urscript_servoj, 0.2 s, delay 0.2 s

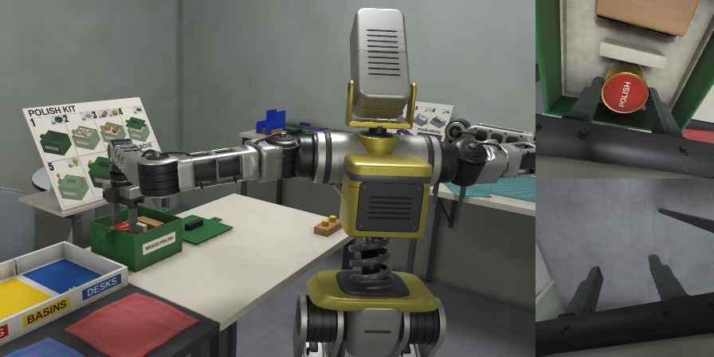R joints 123 84 -113 141 -81 93 -98, 271 -287 163, 0 0 -100, 42 91 0, 60. L joints 98 121 -98 95 -94 89 -61, 168 628 94, 0 0 -100, -59 -81 0, 54. Torso joints 428. Base. Camera -1132 303 610, 96 -4 -27, -3 -100 4
servoj([2.1388, 1.4665, -1.9744, 2.4586, -1.4085, 1.6256, -1.7183]) # right
rq_move(117) # right
servoj([1.7042, 2.1079, -1.7134, 1.6626, -1.6401, 1.5517, -1.0697]) # left
rq_move(130) # left
set_torso([0.428])
set_base([0.000, 0.000, 0.0000])

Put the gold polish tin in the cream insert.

servoj([1.7019, 2.1058, -1.7367, 1.6573, -1.6408, 1.5258, -1.0714]) # left
rq_move(161) # left
set_base([0.000, 0.000, 0.0004])
